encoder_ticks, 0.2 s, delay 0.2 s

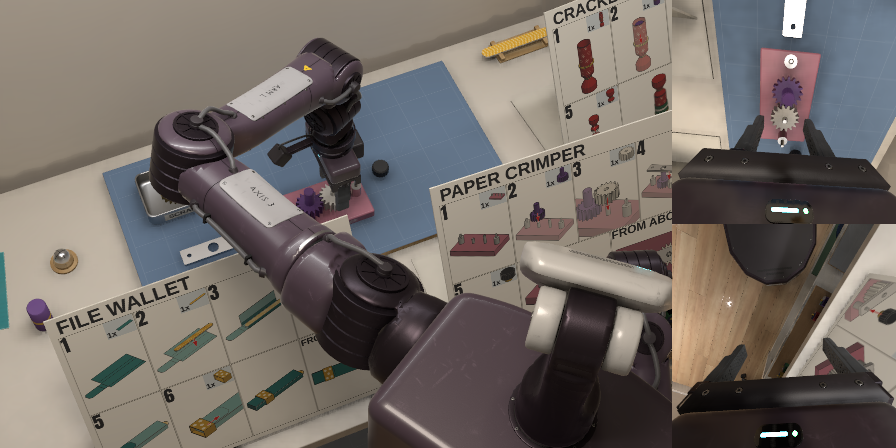R joints 7 -5 -42 106 3 -115 40, 373 42 912, 0 0 -100, 0 100 0, 110. L joints 63 84 -84 87 -69 -2 62, 386 526 871, 0 0 -100, 50 86 0, 56. Torso joints 783. Base. Camera -363 -91 2345, 40 33 -85, 61 -79 -2
2130,1991,1568,3254,2080,744,2501,110,2762,3003,1090,3039,1268,2027,2757,56,783,0,0,2048

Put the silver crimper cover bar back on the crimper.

2130,1992,1568,3254,2080,744,2502,110,2783,3077,1122,3092,1216,2043,2743,56,783,0,0,2048
